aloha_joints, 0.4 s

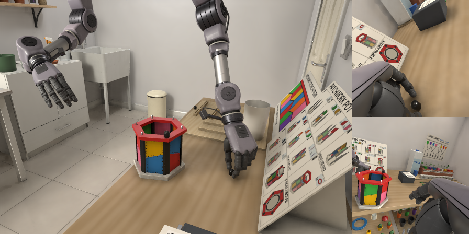R joints -7 -5 76 -124 63 111, 349 12 182, -16 43 -89, 64 73 24, 96, tips 15 -12 123, 26 105 124, 5 106 125, -16 106 122, -40 102 103. L joints -12 24 40 -63 -5 112, 271 537 17, 0 0 -100, -76 -64 0, 14, tips 15 -26 124, 22 -67 125, 5 -43 74, -11 -40 66, -27 -37 59. Torso joints 732. Base. Camera 865 594 426, -85 -35 -39, -39 92 2
[-0.204, 0.422, 0.699, -1.091, -0.083, 1.957, 0.15, 0.015, -0.026, 0.124, 0.022, -0.067, 0.125, 0.005, -0.043, 0.074, -0.011, -0.040, 0.066, -0.027, -0.037, 0.059, -0.118, -0.080, 1.326, -2.158, 1.105, 1.932, 1.00, 0.015, -0.012, 0.123, 0.026, 0.105, 0.124, 0.005, 0.106, 0.125, -0.016, 0.106, 0.122, -0.040, 0.102, 0.103, 0.732, 0.000, 0.000, 0.000]

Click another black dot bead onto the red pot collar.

[-0.203, 0.436, 0.681, -1.234, -0.064, 2.111, 0.14, 0.015, -0.027, 0.124, 0.022, -0.067, 0.125, 0.005, -0.043, 0.073, -0.011, -0.040, 0.066, -0.027, -0.037, 0.059, -0.118, -0.079, 1.326, -2.159, 1.106, 1.932, 1.00, 0.015, -0.012, 0.123, 0.026, 0.105, 0.124, 0.005, 0.106, 0.125, -0.016, 0.106, 0.122, -0.040, 0.102, 0.103, 0.732, 0.000, 0.000, 0.000]
